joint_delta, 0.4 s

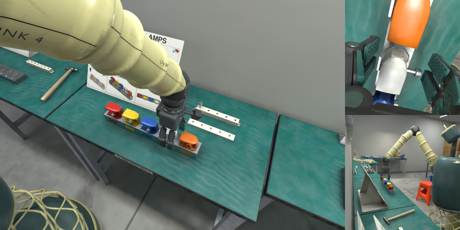R joints 152 18 1 114 -27 -40 88, 661 -323 73, 0 0 -100, -96 -28 0, 77. Torso joints 465. Base. Camera 377 -571 637, 48 42 -77, 67 -74 1

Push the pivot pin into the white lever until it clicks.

R496500500498501503499476 B500500500
